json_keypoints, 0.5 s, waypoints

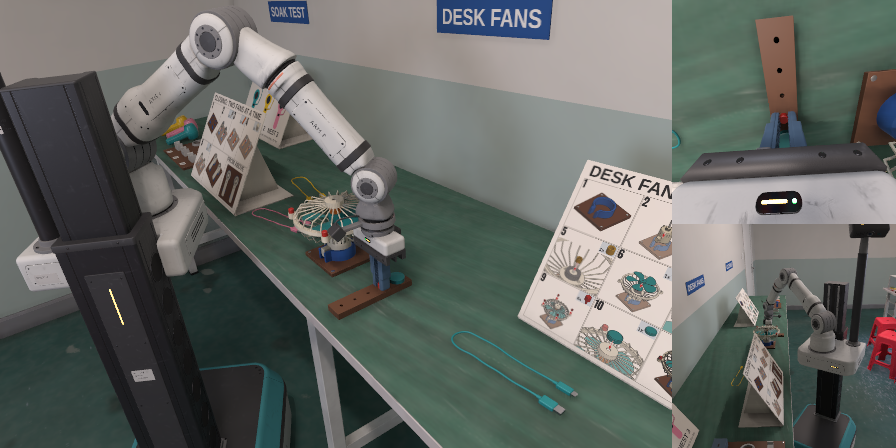R -206 -542 28, 0 1 -100, 87 49 1, 11. Base. Camera -1034 -479 603, 89 2 -46, -4 -99 -11
{"arm": {"points": [-206.8, -542.4, 147.6, -220.2, -549.4, 27.5, -192.7, -534.2, 27.7]}, "base": [0.0, 0.0, 0.000]}

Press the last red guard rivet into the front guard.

{"arm": {"points": [-193.0, -540.7, 205.1, -201.3, -545.8, 85.1, -184.3, -534.5, 85.2]}, "base": [-0.2, 0.0, 0.000]}
